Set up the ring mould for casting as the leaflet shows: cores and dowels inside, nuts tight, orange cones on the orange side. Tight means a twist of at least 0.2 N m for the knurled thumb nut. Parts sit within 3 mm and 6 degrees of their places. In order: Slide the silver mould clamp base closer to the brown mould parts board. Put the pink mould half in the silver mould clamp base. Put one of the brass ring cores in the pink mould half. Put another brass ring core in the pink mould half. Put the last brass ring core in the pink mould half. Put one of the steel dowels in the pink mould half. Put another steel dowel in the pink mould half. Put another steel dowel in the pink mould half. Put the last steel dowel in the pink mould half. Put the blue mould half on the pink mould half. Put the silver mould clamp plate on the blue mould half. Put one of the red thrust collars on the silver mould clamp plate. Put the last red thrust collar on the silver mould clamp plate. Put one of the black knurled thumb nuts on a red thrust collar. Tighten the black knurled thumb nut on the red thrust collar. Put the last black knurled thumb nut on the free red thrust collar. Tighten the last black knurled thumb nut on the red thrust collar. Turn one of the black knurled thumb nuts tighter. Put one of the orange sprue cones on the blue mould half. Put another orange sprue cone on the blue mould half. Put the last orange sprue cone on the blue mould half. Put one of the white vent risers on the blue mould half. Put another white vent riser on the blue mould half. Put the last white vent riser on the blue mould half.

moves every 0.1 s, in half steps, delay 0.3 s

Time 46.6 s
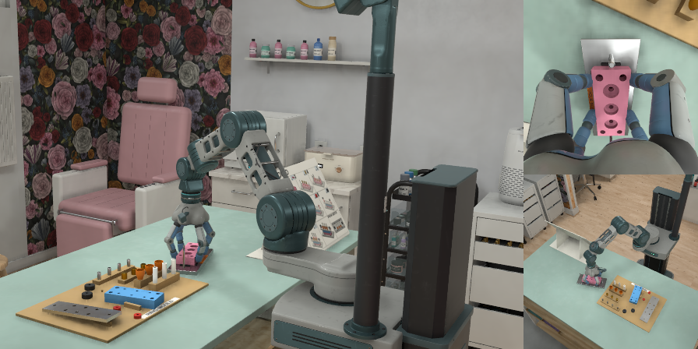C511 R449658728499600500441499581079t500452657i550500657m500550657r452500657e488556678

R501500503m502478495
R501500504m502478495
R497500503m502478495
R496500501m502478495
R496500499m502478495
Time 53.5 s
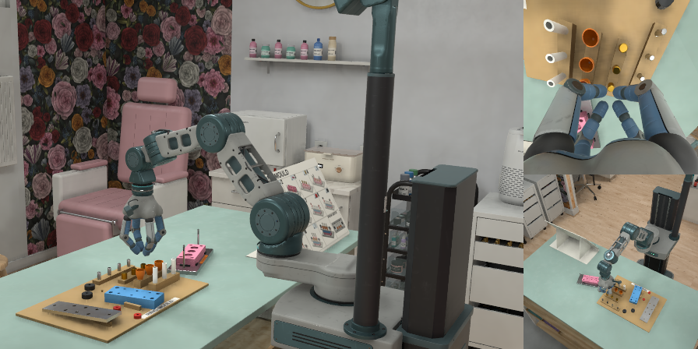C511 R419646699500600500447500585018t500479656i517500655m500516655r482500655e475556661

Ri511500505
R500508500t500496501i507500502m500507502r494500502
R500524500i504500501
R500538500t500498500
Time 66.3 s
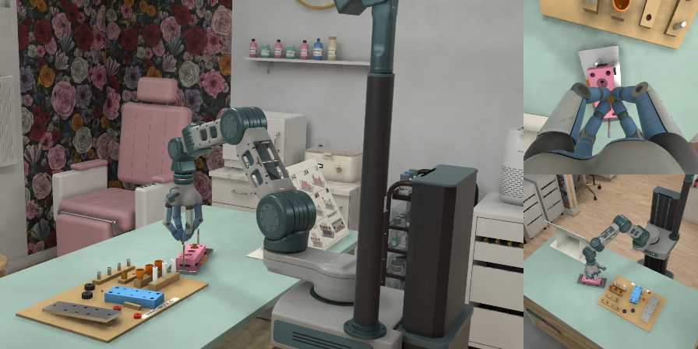C511 R445644727500600500452500588010t500486657i515500657m500515657r486500657e489553674

R503512503
hold
R500500500
hold
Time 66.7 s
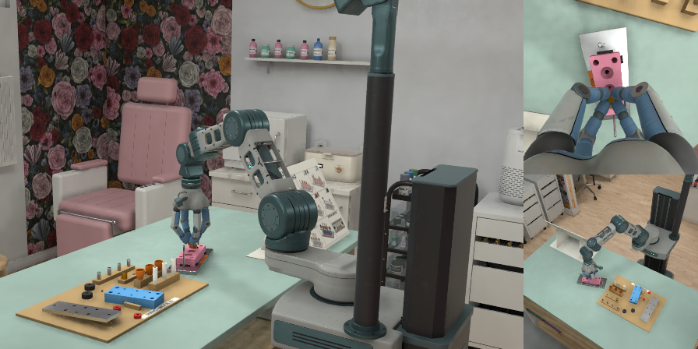C511 R449648732500600499452500588010t500486657i515500657m500515657r486500657e490555679

hold
R501500498
R503500497
R503504499
R502506501
R500508500
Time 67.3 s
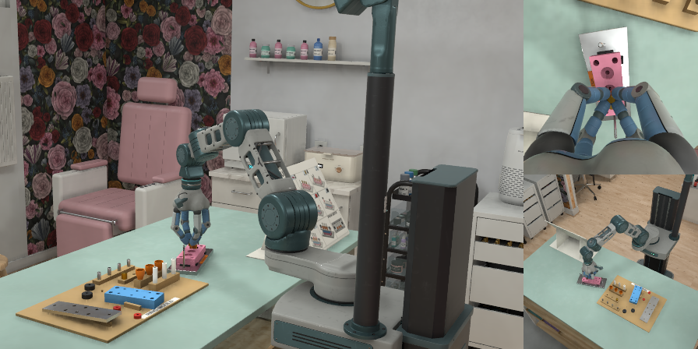C511 R449649732500600500452500588010t500486657i515500657m500515657r486500657e490555679

R501508498
R501510498
R500510500
R500510500
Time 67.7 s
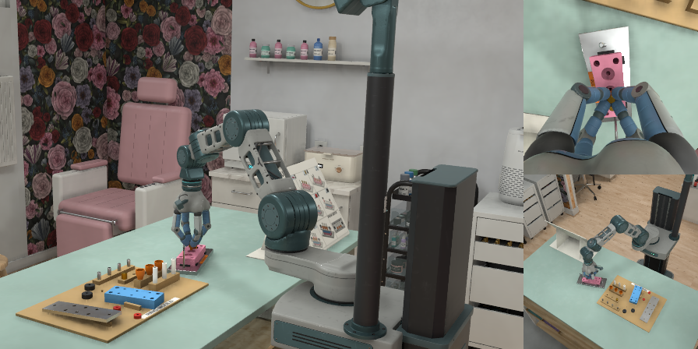C511 R450650731500600500452500588010t500486657i515500657m500515657r486500657e490555679

R500510500
R500510500
R503508499
R501506498
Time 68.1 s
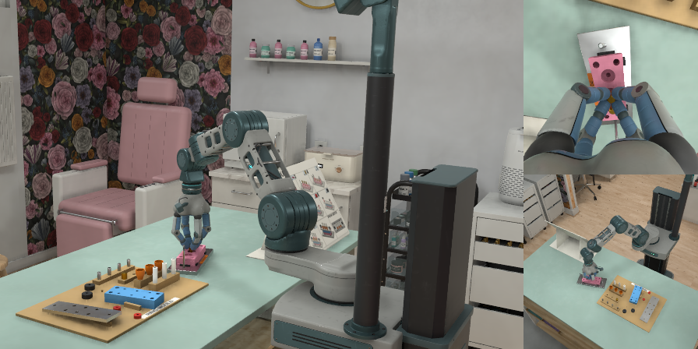C511 R450652731500600500452500588010t500486657i515500657m500515657r486500657e490556680

hold
R500502500
hold
hold
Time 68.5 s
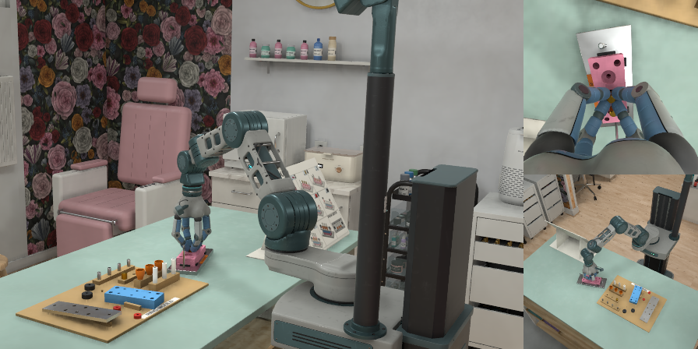C511 R450654731500600500452500588010t500486657i515500657m500515657r486500657e490556680

Rt500507497i490500495m500488494r510500495
Rt500502499i496500498m500496498r503500498
Rt500499500i501500500m500501500r499500500
Rt500497500i503500500m500503500r497500500
Rt500495500i505500500m500505500r495500500
